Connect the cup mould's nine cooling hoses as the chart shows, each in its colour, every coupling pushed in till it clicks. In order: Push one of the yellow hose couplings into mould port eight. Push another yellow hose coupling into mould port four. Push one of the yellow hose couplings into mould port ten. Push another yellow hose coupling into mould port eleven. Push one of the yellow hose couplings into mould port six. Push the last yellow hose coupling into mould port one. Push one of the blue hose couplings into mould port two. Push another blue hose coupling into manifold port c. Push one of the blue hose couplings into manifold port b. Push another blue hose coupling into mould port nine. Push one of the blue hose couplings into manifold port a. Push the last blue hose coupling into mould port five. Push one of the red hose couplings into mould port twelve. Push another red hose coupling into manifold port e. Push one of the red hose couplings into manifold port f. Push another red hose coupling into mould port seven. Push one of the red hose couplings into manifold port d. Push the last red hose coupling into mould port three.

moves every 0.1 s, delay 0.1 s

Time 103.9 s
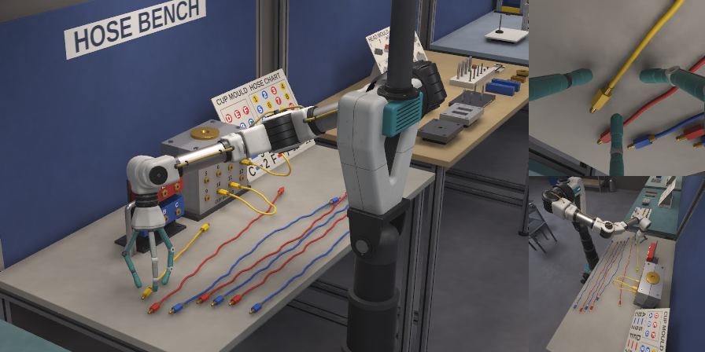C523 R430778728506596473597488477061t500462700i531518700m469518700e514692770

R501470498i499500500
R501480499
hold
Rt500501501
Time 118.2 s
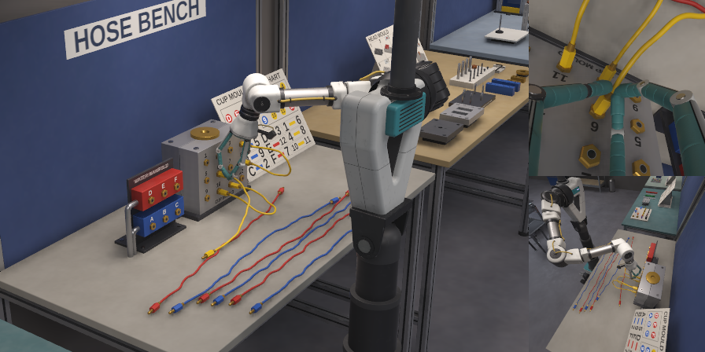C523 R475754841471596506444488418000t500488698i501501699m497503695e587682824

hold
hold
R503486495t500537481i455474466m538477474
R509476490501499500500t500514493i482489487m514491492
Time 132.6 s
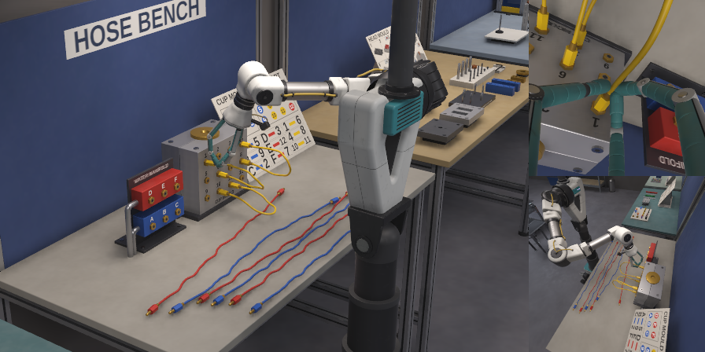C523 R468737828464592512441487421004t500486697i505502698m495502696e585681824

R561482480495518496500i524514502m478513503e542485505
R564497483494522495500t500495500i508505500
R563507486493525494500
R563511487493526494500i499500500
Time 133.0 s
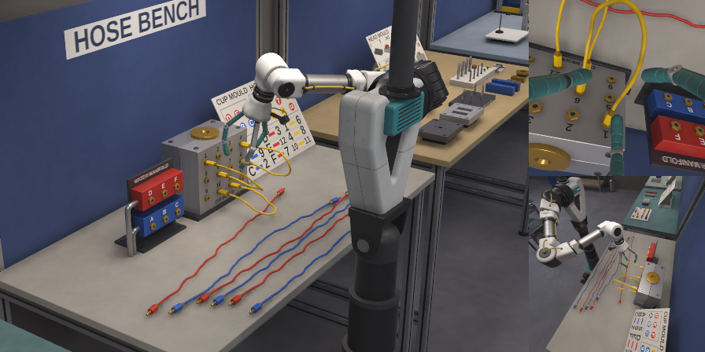C523 R486732823469594514427486433062t500463699i532519699m468518700e596677825

R562512487494527494500
R562513488495527494500
R560514491496527495500
R558513497496527495500
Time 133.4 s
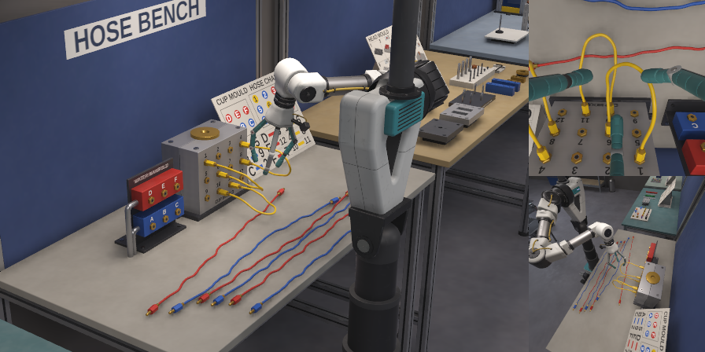C523 R508737819480597516409488460061t500463699i532519699m468518700e612674824

R554513506497527496500
R551512516498528497500
R546511527500528498500
R542511537501528499500
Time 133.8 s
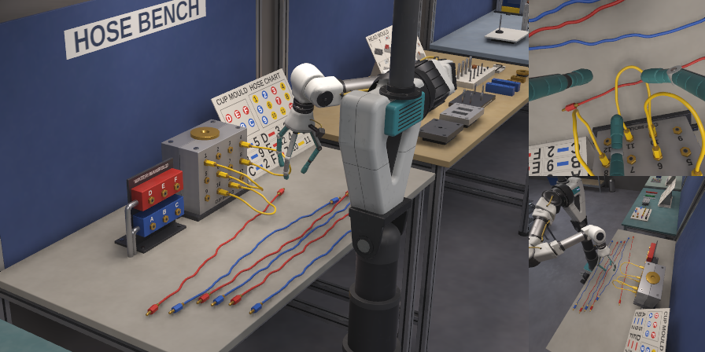C523 R522741822487598517402490484061t500463699i532519699m468518700e621671822

R538513542501528500500
R536516544502528500500
R535523541502528500500
R534529538502528500500
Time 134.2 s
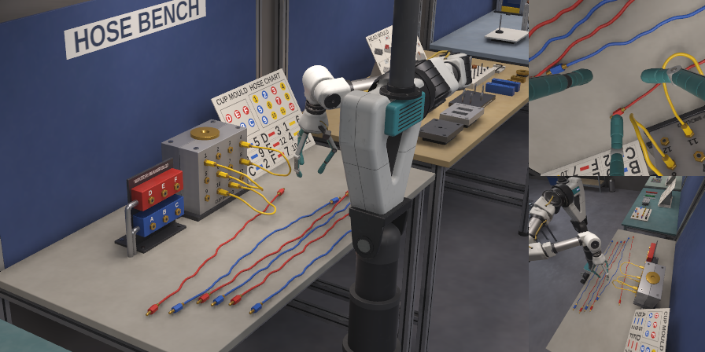C523 R536746836494597522402490517061t500463699i532519699m468518700e631666820

R533536534502527500500
R532541531503527500500
R530543527503526500500
R529541524504525500500
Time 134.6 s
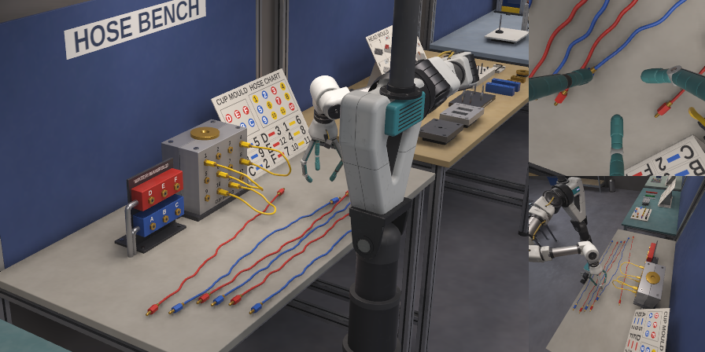C523 R546758847501597524411490544061t500463699i531519699m468518700e634666818

R524535519503521500500
R518526514503516500500
R511516508
R506508503
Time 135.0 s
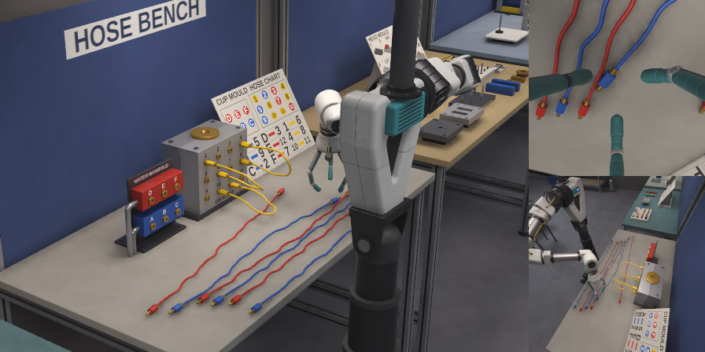C523 R553767853506596526421488560061t500463699i532519699m468518700e634668818

R502503500501502500500
R501500499
hold
hold
R498504500500503500500t500503500i498498500m503498500
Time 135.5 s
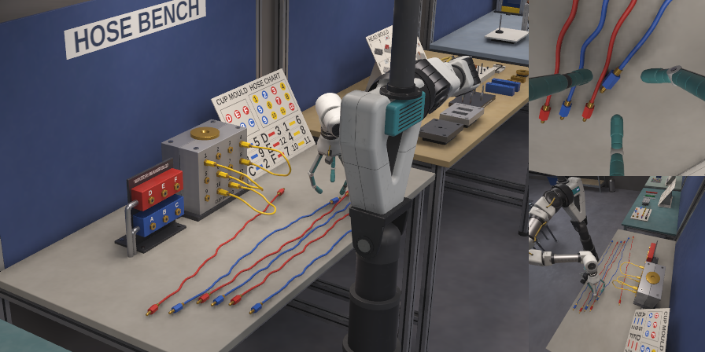C523 R553769853506596527422488561061t500463699i532519699m468518700e634669818

R496510501500506500500t500508500i493496500m508495500e493506502
R494520503500509500500t500512500i490494500m511494500
R493526504501511500500t500512500i490494500m511494500
R495528503501509500500t500504499i495497499m506496498
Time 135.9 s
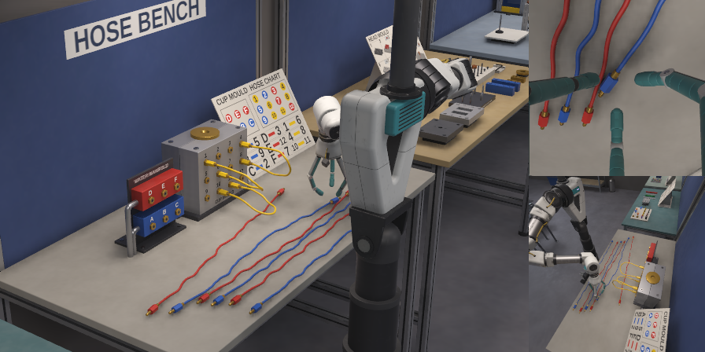C523 R552773854508596526427488567036t500476700i522513699m479512700e631672818

R496525501501506501500t500518494i477487492m524486491
R498519499t500503500i497498500m501499500
R500514498t500511497i486492496m513492496
Rt500493503i509505504m489506504
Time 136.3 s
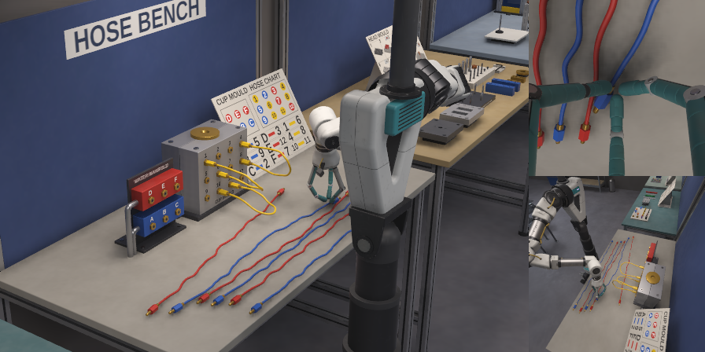C523 R551780855509596526430487571012t500486697i510506697m490505697e628676818

hold
R500501499t500492503i511506504m487507504
R500500499m495503502
Rm499501500
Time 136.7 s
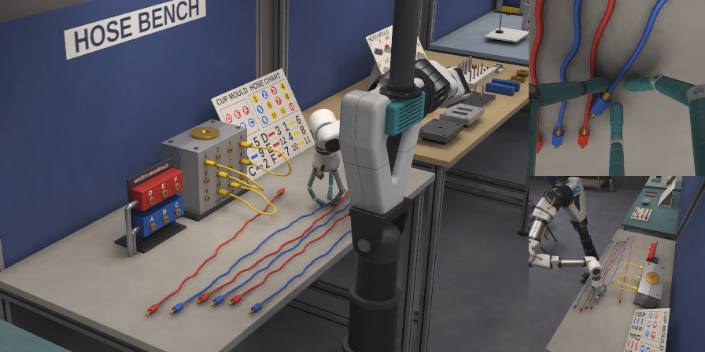C523 R551781855509596527430487571025t500482699i515509699m482511700e628677818

Rt500496501i504502501m501499500
Rt500500501i500500501m503498500
Rt500503501i498498501m504498500
R501502499i497498501m505498500
R500503499t500505500i496497500m505497500
Rt500505500i496497500m504497500
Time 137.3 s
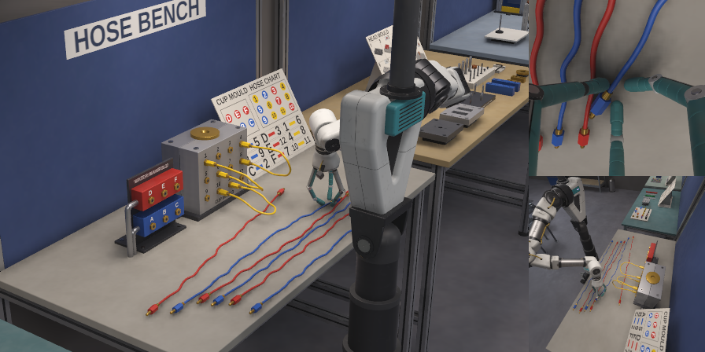C523 R551781855509596526430487571019t500484699i513508699m486508700e628677818

Ri496497500m505497500
Rt500504500i496498500m505497500
Rt500505500i496497500m504497500
Rt500500501i496497500m500499500
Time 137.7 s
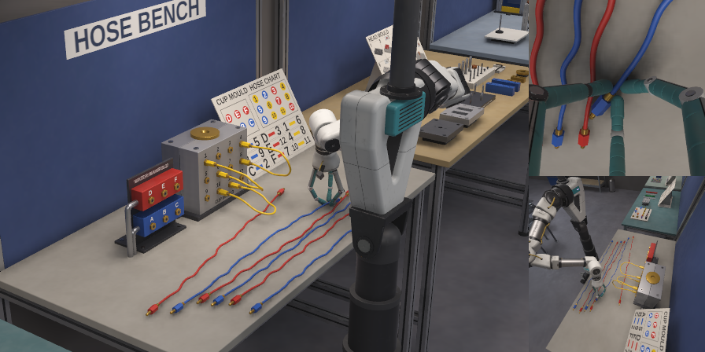C523 R551781855509596526430487571009t500488699i509506700m492506700e628677818

Rt500499500i495497500
Ri495496499
Ri494496499m500499499
Ri495496499
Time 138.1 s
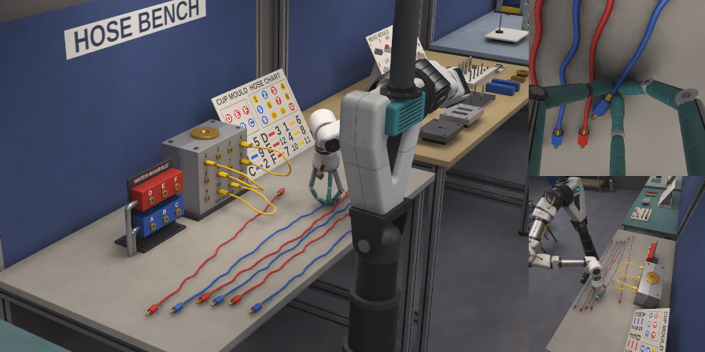C523 R551781855509596527430487571007t500488699i506504700m492506700e628677818

Ri495496499
Ri494496499
Ri498498499
Rt500517493i478486488m521487490
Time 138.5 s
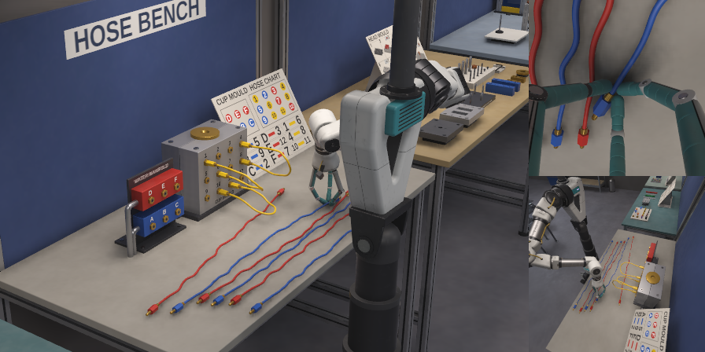C523 R551781855509596527430487571006t500487699i504503701m492506699e628677818

Rt500533485i459476473m540476476
Rt500544476i447469458m549470463
Rt500543477i447469459m545472466
Rm543473467
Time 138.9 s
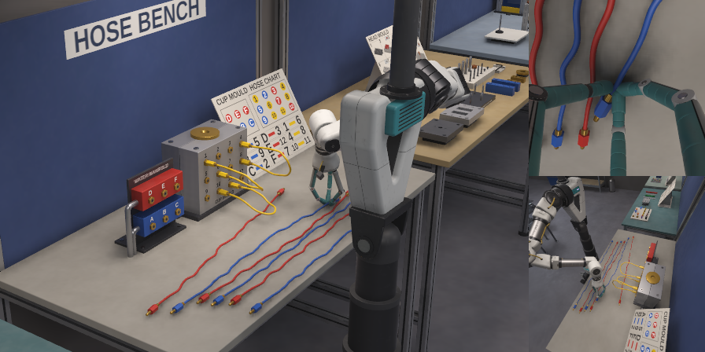C523 R551782855509596527430487571000t500489698i504502699m500502695e628677818

Rm543473468
R500499498
R500488498
R499474498500498500500
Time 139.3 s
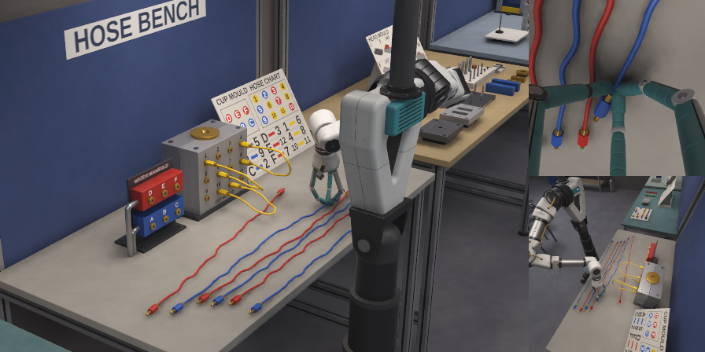C523 R551781855509596526430487571000t500489698i504502699m500502696e628677818

R495455496499492500500t500540479i450471463m540475471
R490443494498485499500t500533484i458476472m533479479
R486441491497479499500t500503499i491495497m500498501
R483444490496475499500t500511496i482490491m510492496
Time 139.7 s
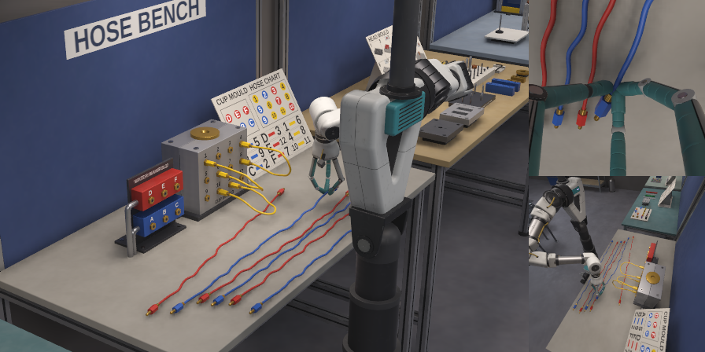C523 R549767854506596526423488562000t500488699i504502700m499502696e631671819

R482448490497473500500t500520492i473485485m519487490
R481450489497473500500m520487490
R481451489498473500500
R481452489498473500500
